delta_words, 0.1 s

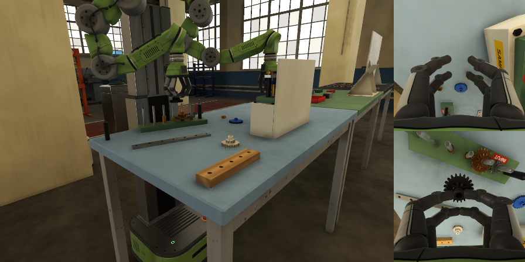R -81 113 941, 1 100 0, 71 0 70, 11, tips 18 -14 130, 18 13 130, -18 6 130, -18 -5 130. L 372 112 1150, 0 100 0, 39 0 -92, 30, tips 18 23 147, 18 -23 147, -18 -23 147, -18 23 147. Base. Camera 1118, -1 27 96, 100 3 0

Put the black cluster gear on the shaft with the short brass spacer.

R left 11 down 2 away 26 tipaway 0 close 11t500511494i499482489m500483488r500517489 L right 0 close 1t500499500i500500500m500500500r500500500 B500500500
